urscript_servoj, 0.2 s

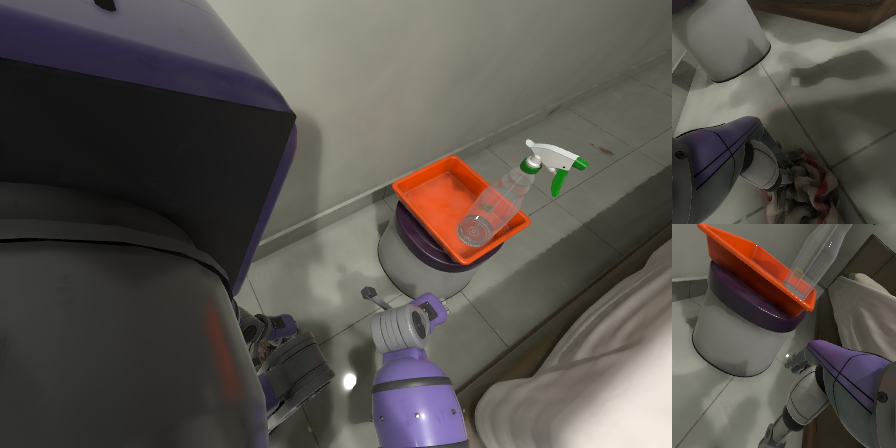R joints 60 2 -66 82 157 71 -108, 472 95 229, 0 0 -100, 100 0 0, 96, tips 15 -12 123, 21 106 124, 4 106 125, -13 107 122. L joints 18 22 -26 57 62 4 -26, 166 240 20, -24 -11 -96, -97 1 24, 0, tips 16 -38 125, 22 -50 126, 8 -49 125, -13 -46 121. Torso joints 14. Head 60 58. Camera 241 60 870, 27 46 -85, 87 -50 0
servoj([1.0468, 0.0281, -1.1545, 1.4244, 2.7385, 1.2424, -1.8855]) # right
rq_move(0) # right
set_thumb([0.015, -0.012, 0.123]) # right
set_index([0.021, 0.106, 0.124]) # right
set_middle([0.004, 0.106, 0.125]) # right
set_ring([-0.013, 0.107, 0.122]) # right
servoj([0.3129, 0.3890, -0.4525, 0.9895, 1.0852, 0.0692, -0.4555]) # left
rq_move(255) # left
set_thumb([0.016, -0.038, 0.125]) # left
set_index([0.022, -0.050, 0.126]) # left
set_middle([0.008, -0.049, 0.125]) # left
set_ring([-0.013, -0.046, 0.121]) # left
set_torso([0.014])
set_head([1.0468, 1.0119])

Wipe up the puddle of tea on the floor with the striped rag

servoj([0.2995, 0.4143, -0.5027, 0.9780, 1.1048, 0.1266, -0.3972]) # left
set_thumb([0.021, -0.079, 0.101]) # left
set_index([0.018, -0.024, 0.112]) # left
set_middle([0.005, -0.037, 0.119]) # left
set_head([1.0484, 1.0120])
